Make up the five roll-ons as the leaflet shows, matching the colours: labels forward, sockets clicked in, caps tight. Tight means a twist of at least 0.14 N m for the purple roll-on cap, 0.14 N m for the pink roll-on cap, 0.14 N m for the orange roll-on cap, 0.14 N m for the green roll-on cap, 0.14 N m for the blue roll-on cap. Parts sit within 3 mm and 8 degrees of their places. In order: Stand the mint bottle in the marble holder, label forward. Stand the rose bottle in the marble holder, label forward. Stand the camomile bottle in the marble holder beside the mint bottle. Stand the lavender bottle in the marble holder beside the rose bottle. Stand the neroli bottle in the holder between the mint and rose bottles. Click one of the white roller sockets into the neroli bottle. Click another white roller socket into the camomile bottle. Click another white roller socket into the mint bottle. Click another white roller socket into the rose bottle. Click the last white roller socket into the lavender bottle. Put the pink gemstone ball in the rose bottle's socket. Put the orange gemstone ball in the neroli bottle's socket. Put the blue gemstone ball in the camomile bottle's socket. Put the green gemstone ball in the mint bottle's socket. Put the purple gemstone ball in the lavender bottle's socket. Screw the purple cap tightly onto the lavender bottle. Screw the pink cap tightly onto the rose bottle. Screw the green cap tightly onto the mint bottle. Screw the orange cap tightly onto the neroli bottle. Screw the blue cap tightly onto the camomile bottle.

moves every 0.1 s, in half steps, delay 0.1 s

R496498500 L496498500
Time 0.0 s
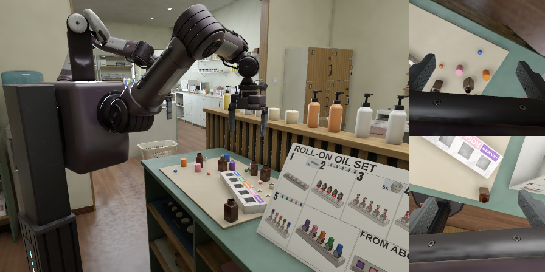C514 R535552467500600500575500434110e496480403 L451548531500600500424500565110e373463541

R496494500 L497494499
R497484499e501484504 L497486499e504486500
R497470499e503470503 L496472500e505472502
R496458500e501460504 L496460500e504462500
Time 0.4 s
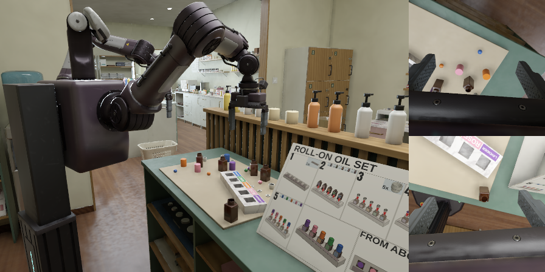C514 R535550467500600500575500434110e496478403 L452546530500600500424500565110e373462540

R496450500e498456507 L496450500e502458495
R496450500e498456507 L496450500e502458495
R496456500e502458506 L497458499e504460499
R498456501e502458506 L498458501e504460500
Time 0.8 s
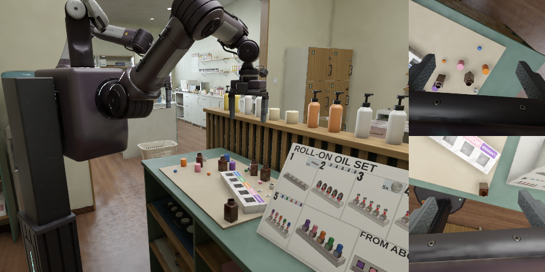C514 R535540467500600500575500434110e495469404 L451536530500600500424500565110e372453540

R498458501e502458506 L498458501e504460500
R497460499e501460504 L496460500e504460500
R497460499e503460503 L496462500e504460500
R496456500e501458504 L496458500e504460500
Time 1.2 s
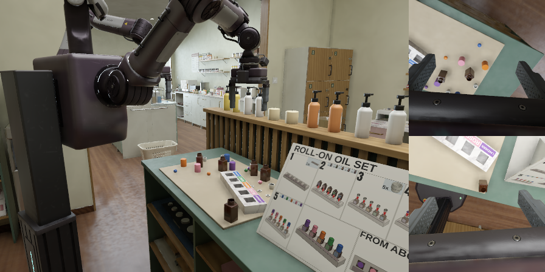C514 R535531467500600500575500434110e495460404 L452527531500600500424500565110e373444540

R496458500e501458504 L496458500e504460500
R496460500e501460504 L496460500e504460500
R496462500e503462503 L496464500e505462502
R497470499e507466502 L497472499e509464505
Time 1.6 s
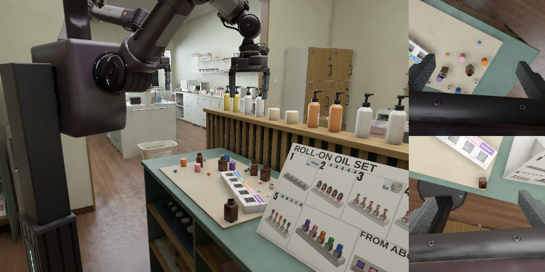C514 R535521467500600500575500434110e495451404 L451517531500600500424500565110e373434540

R497484499e505480502 L497484499e508478503
hold
hold
hold
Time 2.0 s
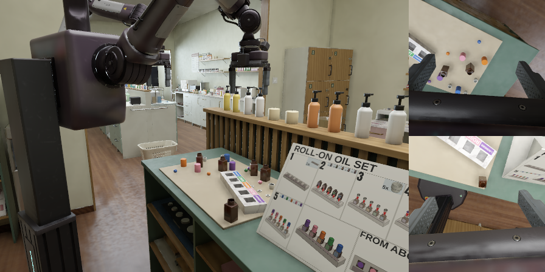C514 R536519467500600500576500434110e496446403 L451514530500600500424500565110e373429541

hold
L496498500
B500500498
B501500492
B501499484
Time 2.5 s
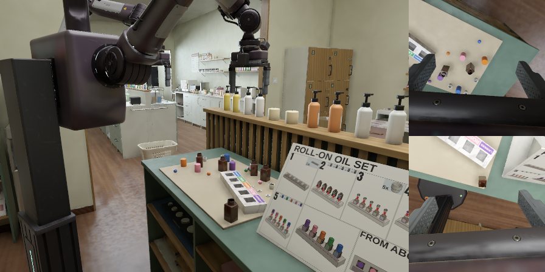C514 R535518466500600500575500434110e496446403 L452514530500600500425500566110e373430541

B502498476
B503498469
B503498462
B504497455
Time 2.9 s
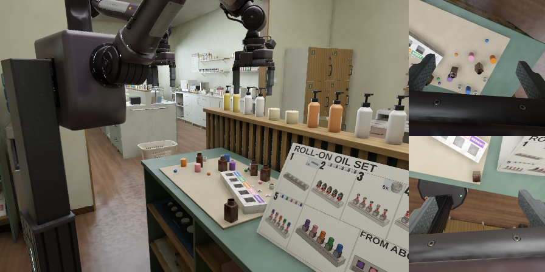C514 R537518457500600500571500429110e493446396 L458514526500600500429500571110e380430542

B504497448
B505496443
B505496438
B505496433
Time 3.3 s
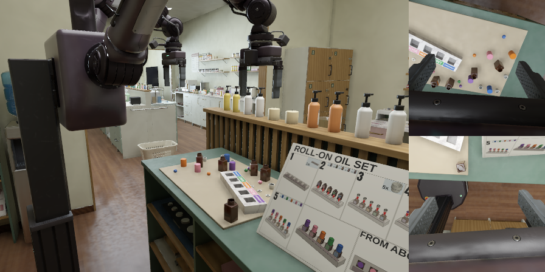C514 R537518435500600500559500419110e485446382 L470514516500600500441500581110e396430543

B506496428
B506495425
B506495423
B506495421
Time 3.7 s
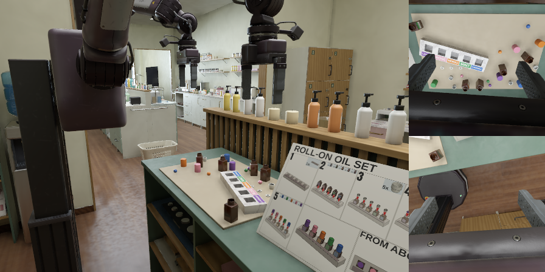C514 R531518400500600500537500407110e469446364 L486514496500600500463500593110e418430541

B507495419
B507495419
B507495419
R497498503 B506494420
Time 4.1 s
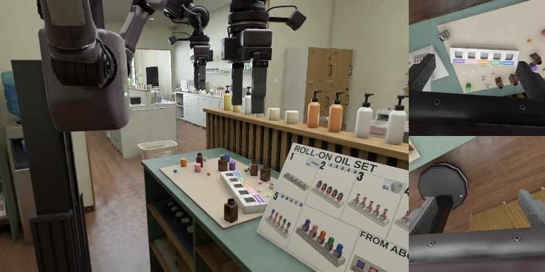C514 R517518368500600500512500401110e448446349 L497514472500600500488500599110e442430533

B506494422
B506495425
B506496428
B506496432
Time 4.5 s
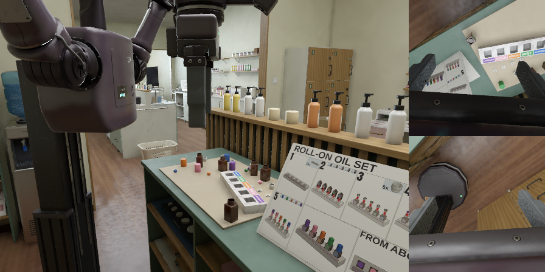C514 R495518342500600500488500401110e424446340 L501514447500600500512500599110e463430520

B505496437
B505496442
B504497448
B504498454
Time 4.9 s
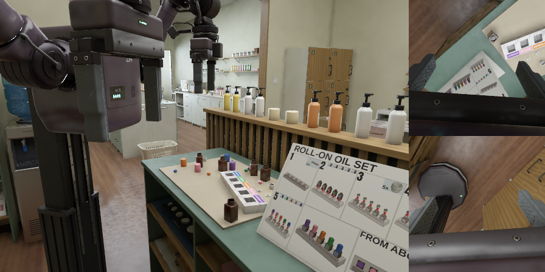C514 R477518327500600500472500404110e403446336 L500514430500600500528500596110e477430505

B503498461
B503498468
B502498475
B501499483
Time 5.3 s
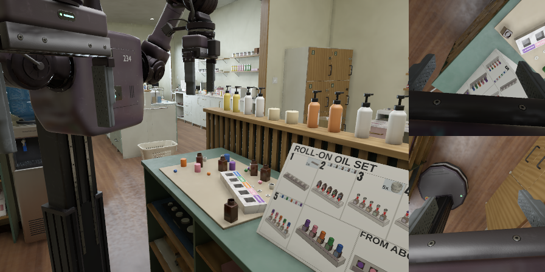C514 R461518317500600500459500409110e390446337 L498514416500600500541500591110e484430495

B501499491
hold
hold
hold
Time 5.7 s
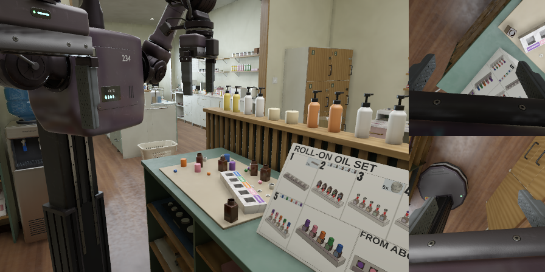C514 R457518316500600500457500410110e386446337 L497514413500600500543500590110e486430492

hold
hold
L504522511500490500500
L513546523500480500500
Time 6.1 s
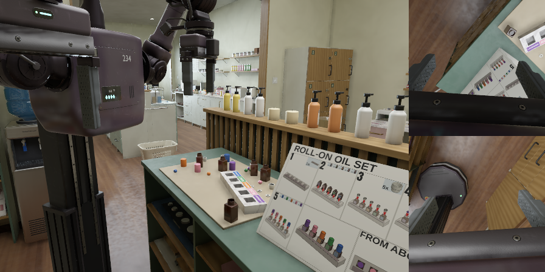C514 R458518316500600500457500410110e386446337 L497515414500600500542500591110e486430492

L521568532500472500500
L526582539500466500460
L527586541499462498460
L526586539497462499460
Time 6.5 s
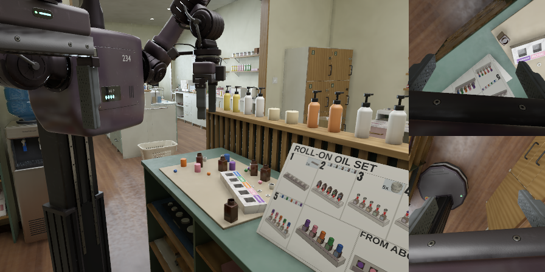C514 R458518316500600500457500410110e386446337 L502531420500600501520499598110e495435494

L524586538498462501500
L524588540500462500460
L526588539499462498460e537538501
L526588539499462498470e537544501
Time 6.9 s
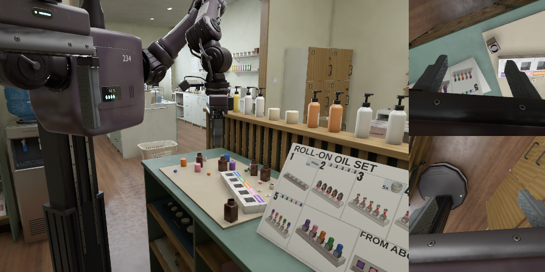C514 R458518316500600500457500410110e386446337 L508551428500600500490500600071e505444496

L526586539500464500500e550568512
L526586539500464500500e560592526
L526588539499464498500e555602530
L526588539499464498500e541596529
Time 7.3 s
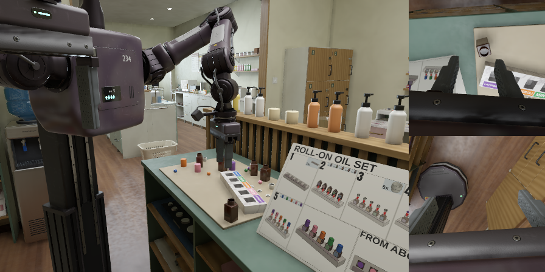C514 R458518316500600500457500410110e386447337 L514571436500600500462500593047e515459499

L524586538500464500500e528586528
L521582532499468498500e520586524
L514568525499476498500e514578525
L508546516499486498500e507554512
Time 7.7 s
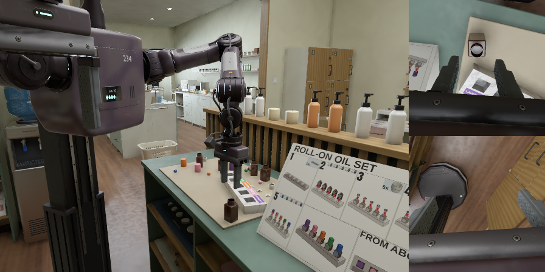C514 R458518316500600500457500410110e386447337 L520590444500600500440500580047e523479506

L504522509500494500500e503528507
Le501510504
L498500501
hold
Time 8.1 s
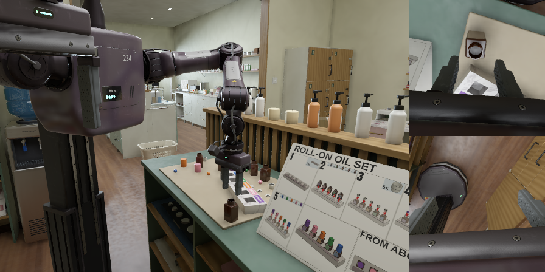C514 R458518316500600500457500410110e386446337 L521594445500600500436500577047e523487509

L498502501
L499518498499496498500
L497538497499492498500
L497548497500494500500
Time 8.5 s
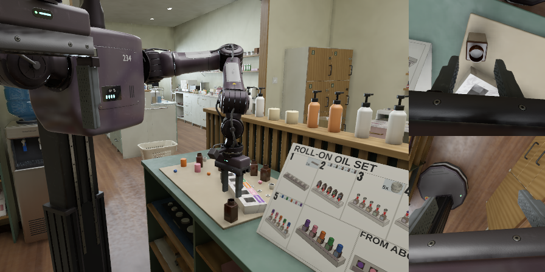C514 R458518316500600500457500410110e386446337 L521596444500600500435500576047e524488507

L497552499
L498550501498498501500
L499542503
L499526503e500526500
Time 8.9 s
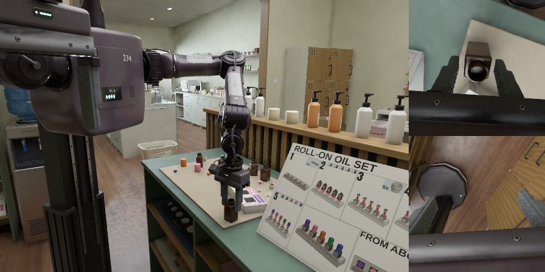C514 R458518316500600500457500410110e386446337 L520608444500600500433500574047e525494504

L499510503e499520503
Le499512503
L499500503
hold
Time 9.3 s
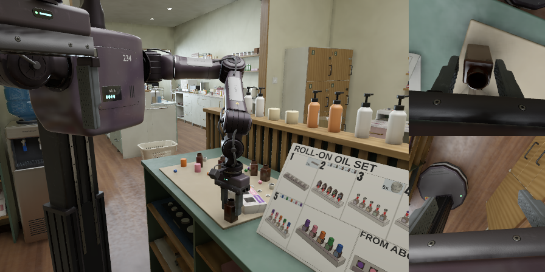C514 R458518316500600500457500410110e386446337 L521612444500600500433500574047e525499504

L498498501500500500475
hold
hold
hold
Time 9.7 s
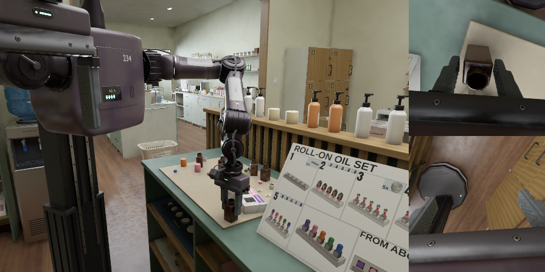C514 R458518316500600500457500410110e386446337 L520612444500600500433500574038e525499504

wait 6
L500498504
hold
L497498503
hold
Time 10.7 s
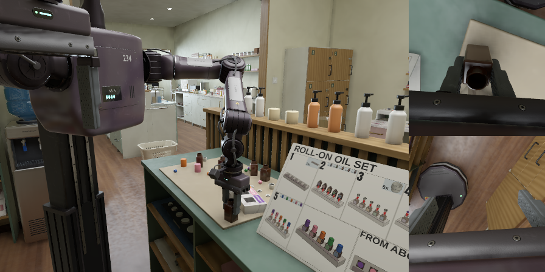C514 R458518316500600500457500410110e386446337 L521612444500600500433500574034e525499505

hold
L500472504500496500500
L500448511500486500500
L501448525500458500500
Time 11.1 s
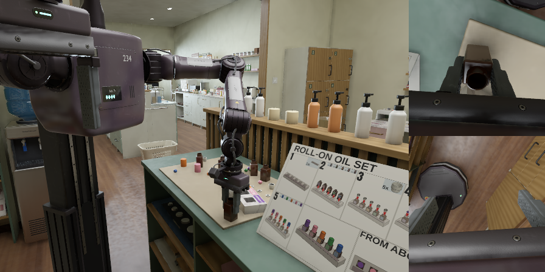C514 R458518316500600500457500410110e386446337 L520609444500600500432500573034e524498506

L504462542500430500500
L506476547500418500500
L506486549500414500500
L506494549500414500500
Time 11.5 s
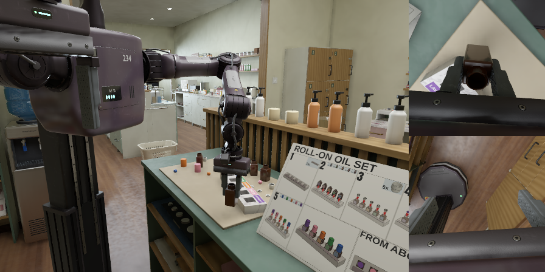C514 R458518316500600500457500410110e386446337 L521600451500600500406500535034e522495517

L504498548500416500500e483502543
L504498548500416500500
L506496547500416500500
L504498548500414500500
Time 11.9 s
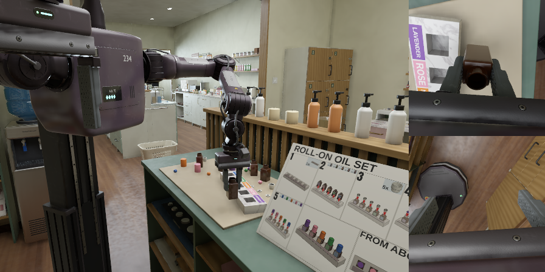C514 R458518316500600500457500410110e386447337 L523600461500600500402500478034e517496528

L504498548500414500500
L506498547500416500500
L504498548500416500500
L504498548500416500500e473498534
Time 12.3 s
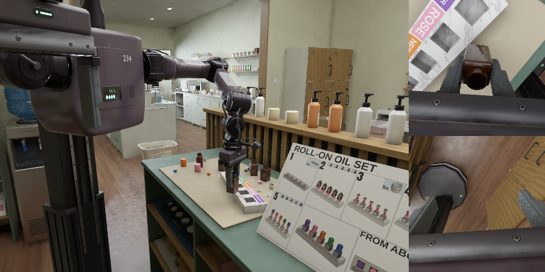C514 R458518316500600500457500410110e386446337 L525599472500600500443500418034e511498538

L506496547500416500500e473496530
L506496547502414499500e474500527
L504498548502414499500e472502528
L506498547500416500500e471500529
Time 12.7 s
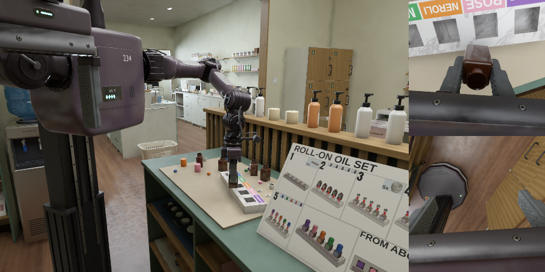C514 R458518316500600500457500410110e386446337 L526599482500600500497500400034e504498546

L504498548500416500500
L504498548500414500500
L503496546500416500500
L505496545500416500500
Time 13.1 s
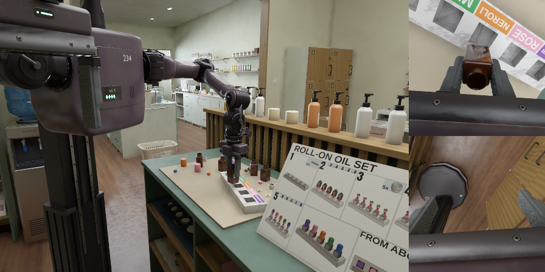C514 R458518316500600500457500410110e386446337 L527599492500600500560500420034e496498553

L505498545500416500500
L505498545500416500500
L504496543500418500500
L502496538500432500500
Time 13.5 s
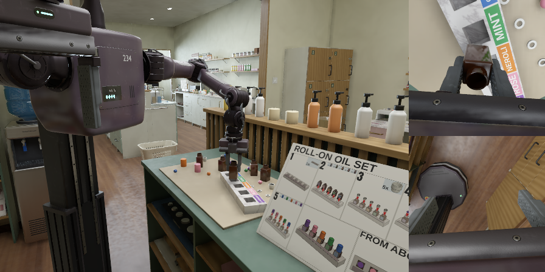C514 R458518316500600500457500410110e386446337 L529599504500600500598500481034e489498557

L502498527500452500500
L501498513500474500500
hold
L498498501
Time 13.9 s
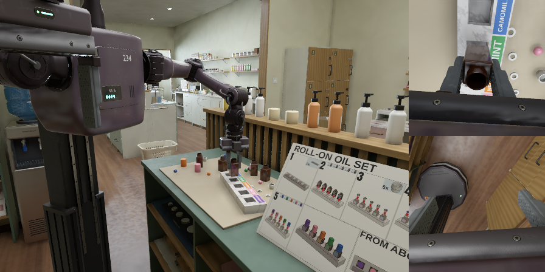C514 R458518316500600500457500410110e386446337 L530599510500600500598500519034e485497559

hold
L496500500
L497514499
L499528498
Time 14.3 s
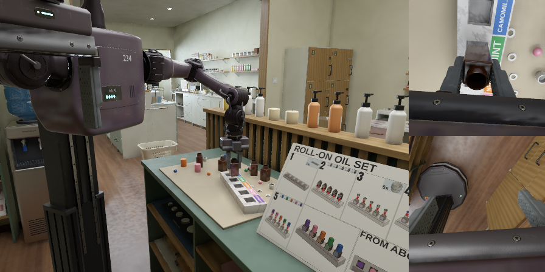C514 R458518316500600500457500410110e386446337 L530599510500600500598500519034e485497559

L499530498
L499528498
L498528501
L498528501
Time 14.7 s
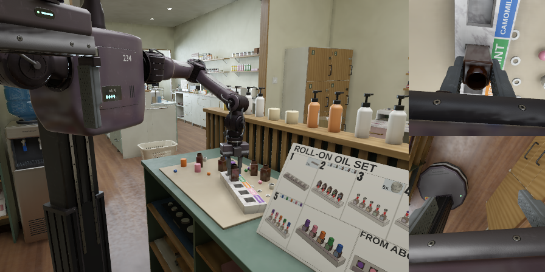C514 R458518316500600500457500410110e386446337 L530605509500600500598500519034e488498558

L498516501
L498504501
hold
hold
L498500501500502500515
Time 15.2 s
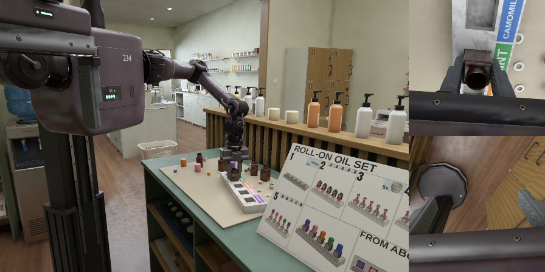C514 R458518316500600500457500410110e386446337 L530610509500600500598500519034e490499557

L498500501500502500514
L498500501500500500500
hold
hold
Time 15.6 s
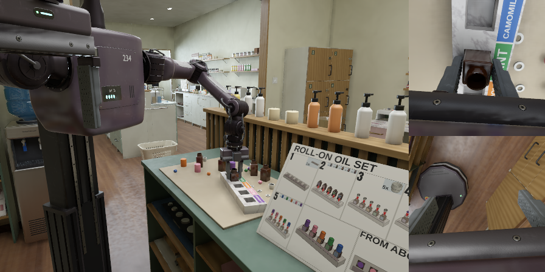C514 R458518316500600500457500410110e386446337 L530610509500600500598500519046e490499557

hold
L498484501
L498458501
L503436507
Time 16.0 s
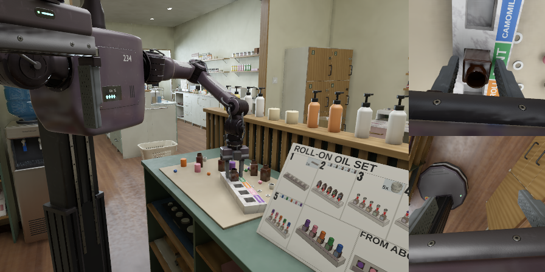C514 R458518316500600500457500410110e386446337 L530607509500600500598500519048e489499557

L513424523500504500500
L532434543500508500500
L549464564500512500500
L559488578500514500500
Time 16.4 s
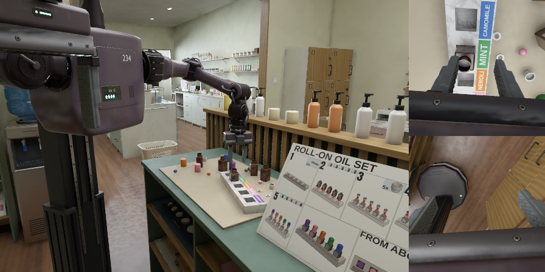C514 R458518316500600500457500410110e386446337 L536593516500600499599500515048e483497560

L562498581500514500500
L562502581500514500500
L560504582502514499500
L551508568502512499500
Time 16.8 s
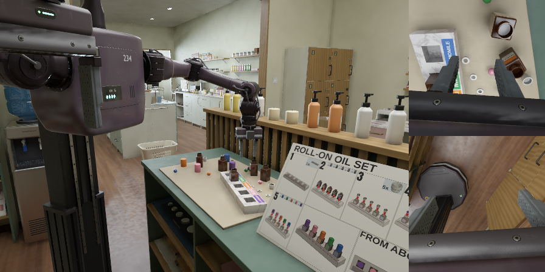C514 R458518316500600500457500410110e386446337 L550593534500600499600500504048e485497560

L533516545502508499500
L518516523
L506506509
hold
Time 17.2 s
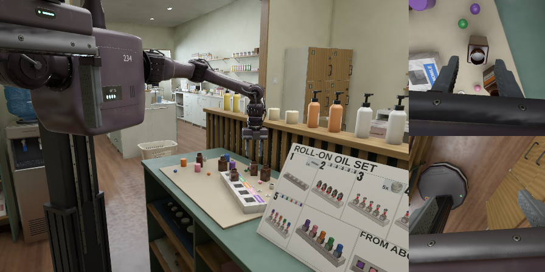C514 R458518316500600500457500410110e386446337 L557596543499600500600501499048e490498557

hold
hold
hold
L497498497
hold
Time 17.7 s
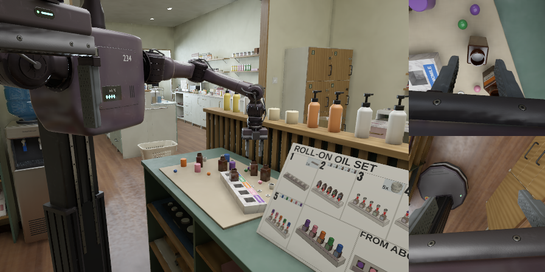C514 R458518316500600500457500410110e386446337 L557596543500600500600500499048e490498557

hold
hold
L499514496500502500500
L500534494
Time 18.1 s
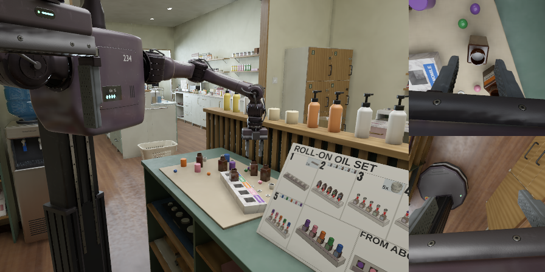C514 R458518316500600500457500410110e386446337 L557597543500600500600500499048e490498557

L499544496
L499546498
L497542499499500498500
L496536500
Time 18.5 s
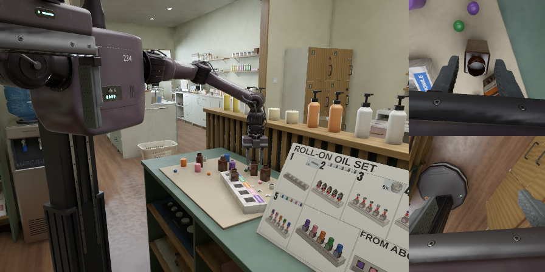C514 R458518316500600500457500410110e386446337 L557607542500600500600500498048e494500554

L496524500
L497510499
hold
hold
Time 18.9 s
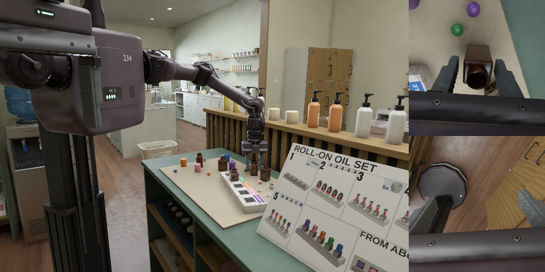C514 R458518316500600500457500410110e386446337 L557612542500600500600500498048e495502553

L499498498500500500475
hold
hold
hold
hold
